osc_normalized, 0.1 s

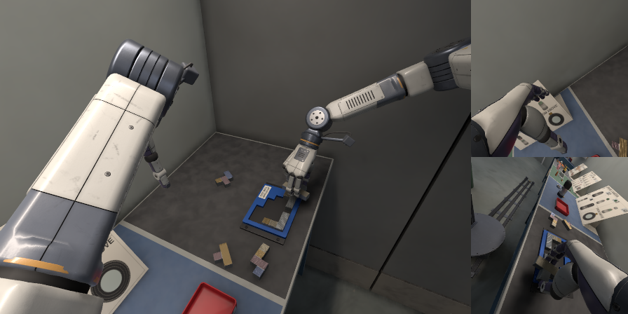R 394 -379 919, -1 -1 -100, 26 97 -1, 38, tips 15 20 124, 23 72 125, 6 72 125, -10 43 56, -22 42 51. L 625 -22 1190, 0 0 -100, -100 0 0, 96, tips 15 12 123, 21 -106 124, 4 -106 125, -13 -107 122, -28 -104 102. Base. Camera 290 195 1481, 40 -69 -60, -89 -46 -6

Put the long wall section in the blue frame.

[0.016, 0.038, -0.005, 0.001, 0.000, -0.184, 0.52, 0.000, 0.000, 0.000, 0.000, 0.000, 0.000, 0.000, 0.000, 0.000, 0.000, 0.000, 0.000, 0.000, 0.000, 0.000, 0.000, 0.000, 0.000, 0.000, 0.000, 0.000, -1.00, 0.000, 0.000, 0.000, 0.000, 0.000, 0.000, 0.000, 0.000, 0.000, 0.000, 0.000, 0.000, 0.000, 0.000, 0.000, 0.000, 0.000, 0.000]
